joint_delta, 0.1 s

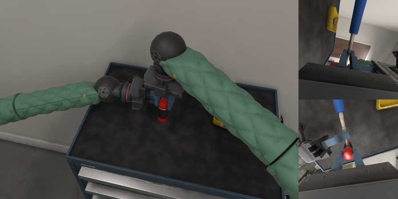R joints 92 54 -81 117 -84 99 -115, 682 -235 163, -1 1 -100, -2 -100 -1, 30. L joints 55 22 -63 105 -87 21 59, 729 -238 126, 14 -99 0, 1 0 100, 10. Torso joints 688. Camera 177 -386 817, 59 23 -77, 36 -93 0

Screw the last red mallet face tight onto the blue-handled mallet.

R501499499501498502502515 L498499503500505501488490
